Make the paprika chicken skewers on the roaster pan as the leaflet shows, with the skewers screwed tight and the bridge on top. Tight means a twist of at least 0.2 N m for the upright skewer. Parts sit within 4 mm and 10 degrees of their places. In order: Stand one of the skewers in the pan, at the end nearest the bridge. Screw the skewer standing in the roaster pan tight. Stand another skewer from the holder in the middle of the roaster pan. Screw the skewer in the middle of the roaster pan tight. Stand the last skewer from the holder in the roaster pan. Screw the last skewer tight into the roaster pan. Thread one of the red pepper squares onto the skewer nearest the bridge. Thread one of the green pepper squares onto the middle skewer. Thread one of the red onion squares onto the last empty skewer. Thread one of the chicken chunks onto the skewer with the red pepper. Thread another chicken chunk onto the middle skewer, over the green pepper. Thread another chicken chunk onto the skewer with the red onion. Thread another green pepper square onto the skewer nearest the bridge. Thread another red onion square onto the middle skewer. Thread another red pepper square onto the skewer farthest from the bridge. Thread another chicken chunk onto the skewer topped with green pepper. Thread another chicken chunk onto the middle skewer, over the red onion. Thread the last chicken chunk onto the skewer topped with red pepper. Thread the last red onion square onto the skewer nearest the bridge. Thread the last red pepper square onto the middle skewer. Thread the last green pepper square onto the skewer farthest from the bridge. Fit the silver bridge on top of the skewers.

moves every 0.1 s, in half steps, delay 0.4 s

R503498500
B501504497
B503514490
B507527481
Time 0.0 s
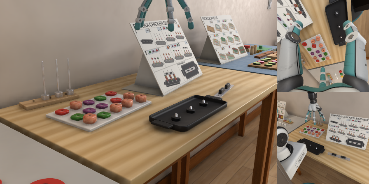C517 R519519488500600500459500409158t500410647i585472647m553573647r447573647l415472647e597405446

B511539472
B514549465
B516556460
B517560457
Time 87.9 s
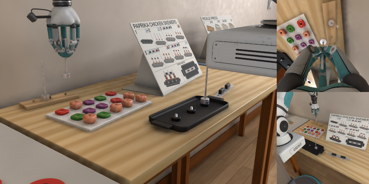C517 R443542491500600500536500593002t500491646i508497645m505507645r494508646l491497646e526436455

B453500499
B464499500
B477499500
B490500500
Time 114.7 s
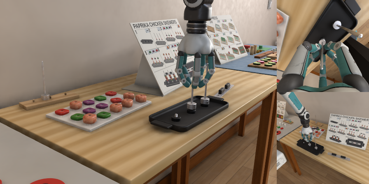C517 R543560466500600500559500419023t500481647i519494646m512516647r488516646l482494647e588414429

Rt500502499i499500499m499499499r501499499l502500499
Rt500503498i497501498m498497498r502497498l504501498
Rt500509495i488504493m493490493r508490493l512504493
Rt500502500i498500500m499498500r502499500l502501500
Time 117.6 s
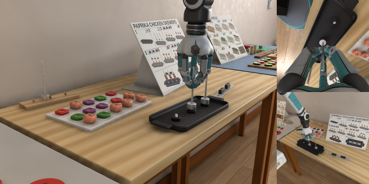C517 R542561466499600500476500597000t500492645i507498646m505506647r497508645l492499644e588414430

R506494500500604500500
R506494500500606500500t501522483m478479476l529502477
R506494500500606500500t501522484
R506494500498604499500t501522484m479479477r512472476
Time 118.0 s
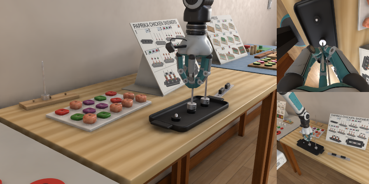C517 R542561466500600500542500591000t500492645i507498646m505506647r497507645l492499645e588414430

R506494500498604499500t501522483i470514471
R506494500500604500500t502522483
R504494499500602500500t502522483i471514472m480479478
R504494499500570500500t502522483r513473475
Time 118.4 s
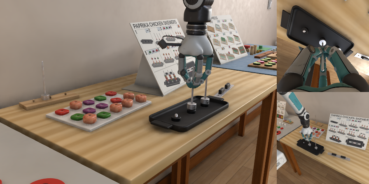C517 R542561466500600500594500535000t500492645i507498646m504506647r496507645l492499645e588414430

R504494499500530500500t502522483
Rt502523483m481479479
Rt502523482
Rt501520485i474511477m484482483r514477480l526504481
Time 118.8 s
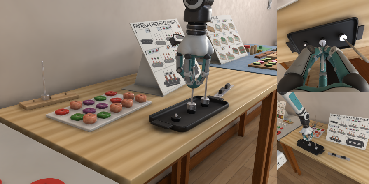C517 R543561466500600500593500463000t500492645i507499646m503507647r495506645l491498645e588414430

Rt501509495i488506492m493492494r505489493l512501493
Rt500499500i500499500m500500499r500499500l500500499
R504494499i501500500m500501500r499500500l500499500
Rr499500499l500499499
Rt500500499i500500499m500501500r499500499l500500499
Rt500499499i501500499m501502499r499502499l499500499
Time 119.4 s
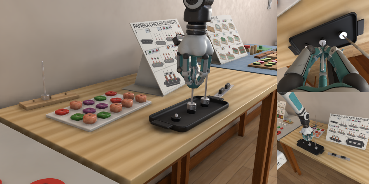C517 R543561466500600500590500457001t500492645i507499646m504507647r495507645l491498645e588414430

Rt500494499i507498499m504505499r497505500l495498500
Rt500489500i510497500m507508500r496507501l492497501
Rt500491501m506507500l494498501
Rt500496501i506498501r497504501l496498501
Rt500500501m502502500
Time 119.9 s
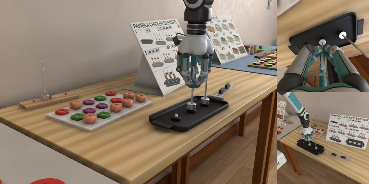C517 R543561466500600500590500457006t500489646i510498647m505509647r493508646l488497646e588414430

Ri501499500r499502500
Rl499500500
R502496501500496500500r500501500
R502496501500464500500
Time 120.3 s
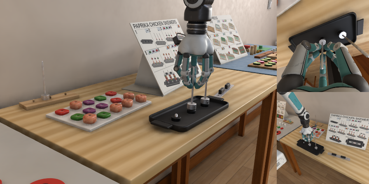C517 R543561466500600500590500457023t500479646i519495646m511516647r489515646l482494646e588414430

R502498501500424500500
R503498499500402500500
R504498499500398500500
R504498499500396500500
R502498501500396500500
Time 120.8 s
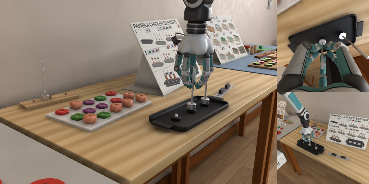C517 R543561466500600500594500467025t500480647i519494646m512517647r488516646l481494646e588414429

R502498501500396500500
R502498501500396500500
R502498501500396500500
R502498501500396500500
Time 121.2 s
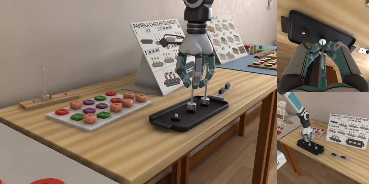C517 R543561466500600500592500540025t500480647i519494646m512517647r488517646l481494646e588414429

R504498501500396500500
R504498499500396500500
R503498499500394500500
R502498501500394500500
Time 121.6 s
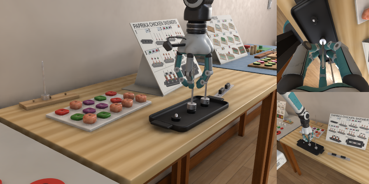C517 R543560466500600500538500593025t500480647i519494646m512517647r488517646l481494646e588414429

R502498501500396500500
R502498501500396500500
R503498499500396500500
R503498499500396500500
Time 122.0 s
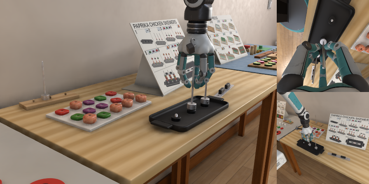C517 R543560466500600500462500592025t500480647i519494646m512517647r488517646l481494646e588414429

R502498501500396500500
R502498501500396500500
R504498501500396500500
R504498499502396501500
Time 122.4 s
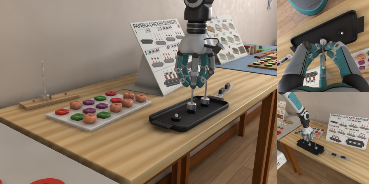C517 R543560466500600500408500539025t500480647i519494646m512517647r488517646l481494646e588414429

R503498499502396501500
R503498499500396500500
R502498501500396500500
R502500501500396500500
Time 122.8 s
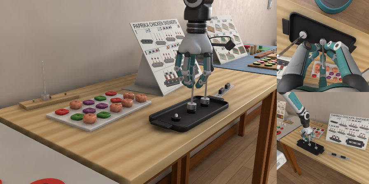C517 R543560466500600500411500454025t500480647i519494646m512517647r488517646l481494646e588414429

R502500501500396500500
R502498501502396501500
R504498501502396501500
R504498499500400500500t500501500i499500500m499499500r500499500l501500500
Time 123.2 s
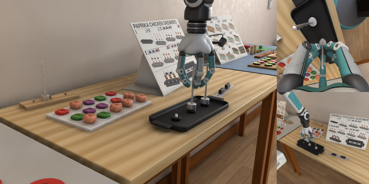C517 R543560466500600500459500409025t500480647i519494646m512517647r488517646l481494646e588414429

R503498499500434500500t500505500i496501500m497496500r502496500l504501500
R502498501500474500500t500506500i492502500m497495500r505494500l508502500
Ri495502500m497495500r503496500l505501500
Rt500505500i495502500m497495500r503496500l505502500
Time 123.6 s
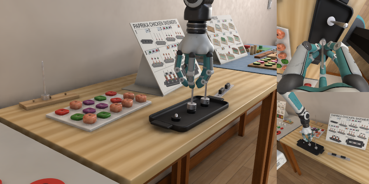C517 R543560466500600500535500406025t500480647i519494646m512517647r488517646l481494646e588414429

R503500499r502497500
Rt500505497i492503496m495493495r505493496l508503496
Rt500501500i499500500m499498500r501499500l502500500
Rt500503500i496501500m498497500r502497500l504501500
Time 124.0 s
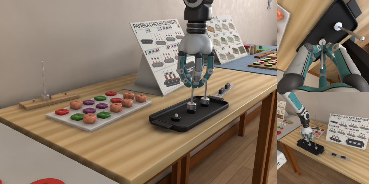C517 R543560466500600500561500421014t500485647i514495647m509513647r491512647l486495647e588414430

Rt500503501m498497501r502497501l499500501
R504498501499506502500t500505500i494502500m496495501r504496500
R504500501499540502500t500506499i492503501m495493501r505494501l500500499
R502500501500578500500t500505497i489504498m493491497r507491498l508502496
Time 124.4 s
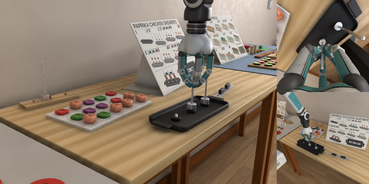C517 R543561466500600500561500421006t500489646i511497646m506509646r493509646l489497646e588414430

R503500499500598500500t500511492i483505487m489485486r511486487l517505490
R503498499500604500500t500518487i473508476m483476475r517478476l525508482
R504498501500604500500t500525482i467510467m481472467r520472467l531510474
R504496501500604500500t500523483i470510472m480473470r519473471
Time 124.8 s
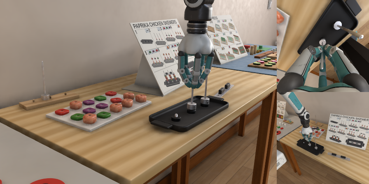C517 R543561466499600500551500414005t500490648i511497650m506509651r493508649l488496647e588414430

R504494501500606500500i471510474m480474472l530507476
R504492501500606500500r516472473l530506476
R504494501499604502500i470511473m479474472l530505476
R504494501499604502500
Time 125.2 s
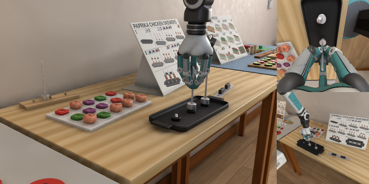C517 R543561466500600500479500402000t500492646i507498647m505506647r496507647l491499645e588414430

R504492501500604500500
R504492501500604500500i471512473m477475472r514470473l530504476
R504494501500604500500
R504494501499606502500
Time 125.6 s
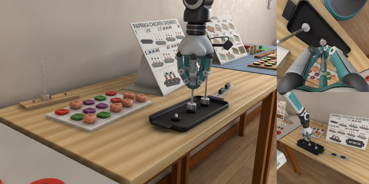C517 R543561466500600500411500454000t500493645i507498647m506506647r497508647l492500645e588414430

R504492501499606502500t501522483i471513473m477476472r513470474l530503476
R504492501500604500500
R504494501500604500500
R506492502500604500500t501522483i472514474m476476471r512470475
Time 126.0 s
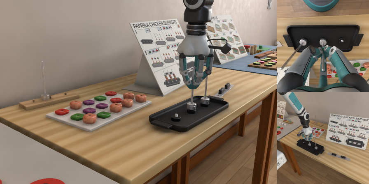C517 R543561466500600500402500520000t500493645i507498646m506506647r498508647l493500645e588414430

R506492502500604500500t501523483m476476472r512470474
R506494502500604500500t501523483i472514474l531503475
R504494501499606502500t501523483i472514474m476477473
R504492501499606502500t501523482r511470474
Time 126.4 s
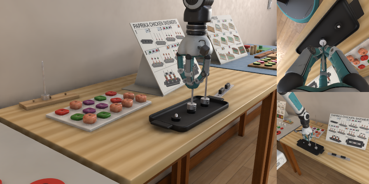C517 R542562466500600500444500583000t500493645i507498646m505506647r497508647l493499645e588414430

R506492502500604500500t502523482
R506494502498604499500t502523482i472515474m476477472
R506494502498604499500t502524482r512470475
R506494502500604500500t502524482
